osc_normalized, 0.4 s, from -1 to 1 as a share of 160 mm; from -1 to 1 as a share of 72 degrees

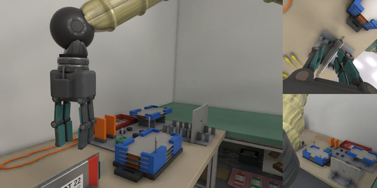R 846 256 978, 0 -1 -100, -100 -8 0, 40. Base. Camera 596 612 1130, 27 -96 -13, -96 -27 3

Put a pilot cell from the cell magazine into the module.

[-0.083, 0.298, -0.013, -0.005, -0.001, -0.183, 0.29, 0.000, 0.000, 0.000]
